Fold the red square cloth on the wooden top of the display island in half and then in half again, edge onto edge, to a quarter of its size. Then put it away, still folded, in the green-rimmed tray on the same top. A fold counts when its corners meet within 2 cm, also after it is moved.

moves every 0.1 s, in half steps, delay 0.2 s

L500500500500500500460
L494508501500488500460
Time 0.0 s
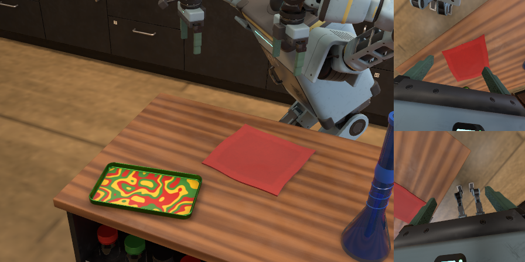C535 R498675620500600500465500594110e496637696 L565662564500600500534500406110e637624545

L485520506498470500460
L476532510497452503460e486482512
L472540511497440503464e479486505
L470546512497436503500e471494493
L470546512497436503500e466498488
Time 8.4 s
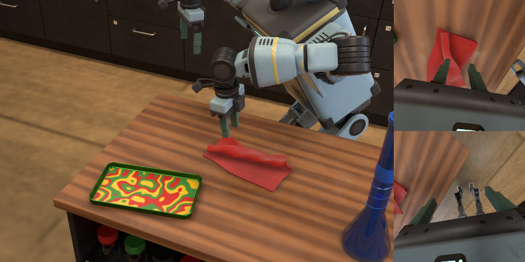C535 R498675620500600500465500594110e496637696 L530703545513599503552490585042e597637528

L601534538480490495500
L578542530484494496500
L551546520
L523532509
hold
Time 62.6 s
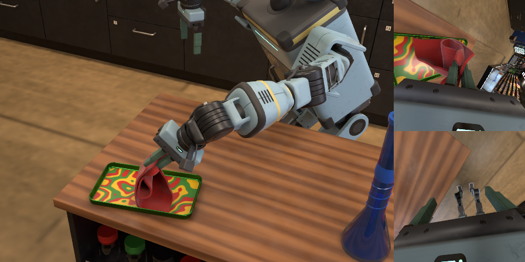C535 R498675620500600500465500594110e496637696 L474692489432571517431430517010e571659527

L491532531498500490500
L492526527498500492500
L494516518
hold
hold
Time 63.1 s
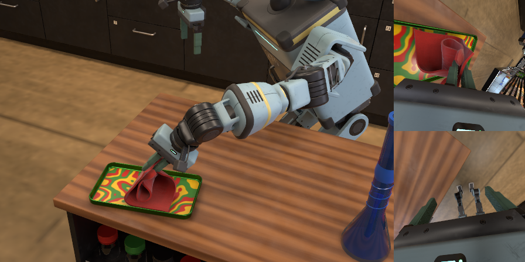C535 R498675620500600500465500594110e496637696 L471699495437576515426435518009e572659527

hold
L513514495500502498500
L527532491
L532542490
L529544491
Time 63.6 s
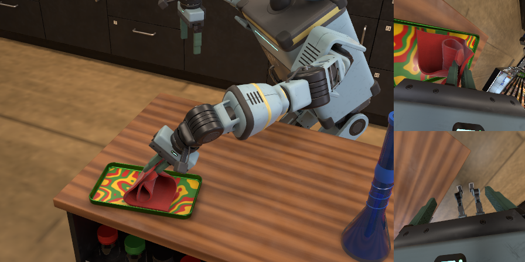C535 R498675620500600500465500594110e496637696 L474703495438577516426436519009e574659525

L523542492
L519540493
L513532495500500498500
L510526498
L504514499
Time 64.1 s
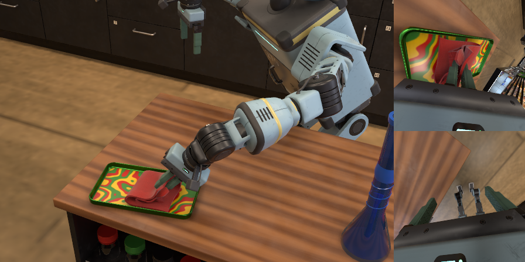C535 R498675620500600500465500594110e496637696 L480713492438577516426436518009e580663522

hold
hold
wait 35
L502500500499500496510
L503498497498500490523
L507492496496500485500
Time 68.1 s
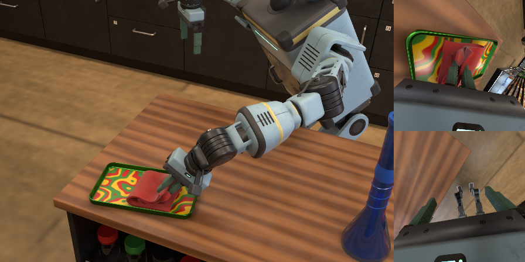C535 R498675620500600500465500594110e496637696 L480715492438577516425436518014e580663522

L513490495495500481518
L520490491496500483500
L528490489496500485506
L533490485497500488500
L535486485498500492500
